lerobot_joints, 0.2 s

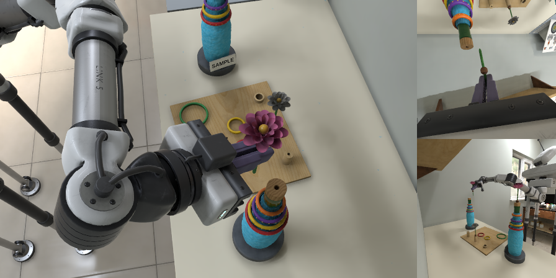R joints 14 117 95 75 125 111 82, 766 -392 407, 82 35 -46, -40 92 0, 4. Torso joints 633. Camera 682 -585 817, 4 47 -88, 99 -14 -3
{"j1.pos": 14.2, "j2.pos": 117.1, "j3.pos": 94.7, "j4.pos": 74.7, "j5.pos": 124.7, "j6.pos": 110.8, "j7.pos": 82.3, "grip.pos": 4, "t1.pos": 633.2}

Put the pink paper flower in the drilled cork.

{"j1.pos": 20.1, "j2.pos": 116.4, "j3.pos": 96.8, "j4.pos": 68.9, "j5.pos": 125.2, "j6.pos": 112.2, "j7.pos": 82.4, "grip.pos": 5, "t1.pos": 633.2}
